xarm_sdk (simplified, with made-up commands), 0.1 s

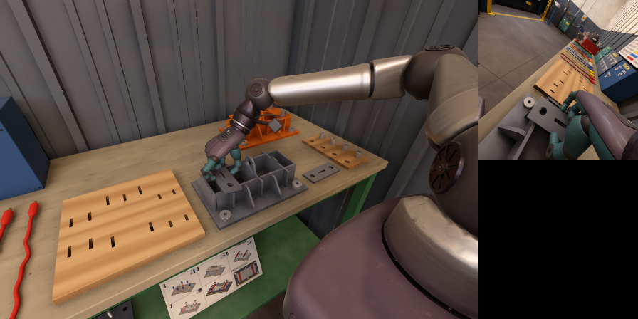R 482 77 59, -1 4 -100, -4 100 4, 27, tips 17 18 109, 16 76 108, 6 45 63, -10 43 56, -22 42 51. Base. Camera 60 273 434, 71 -42 -56, -50 -87 1
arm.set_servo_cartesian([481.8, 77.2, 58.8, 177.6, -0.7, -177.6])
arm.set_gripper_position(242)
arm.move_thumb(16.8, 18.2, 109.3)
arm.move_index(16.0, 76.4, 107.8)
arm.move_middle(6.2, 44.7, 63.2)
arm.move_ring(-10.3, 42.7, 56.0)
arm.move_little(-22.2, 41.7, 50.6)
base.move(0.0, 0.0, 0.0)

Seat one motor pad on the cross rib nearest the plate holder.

arm.set_servo_cartesian([481.8, 77.9, 57.2, 177.6, -0.7, -177.7])
arm.set_gripper_position(109)
arm.move_thumb(15.8, 42.2, 97.3)
arm.move_index(20.2, 53.3, 97.5)
arm.move_middle(6.2, 44.7, 63.1)
arm.move_ring(-10.6, 42.1, 55.8)
arm.move_little(-21.8, 41.7, 50.5)
base.move(0.0, -0.1, 0.0)
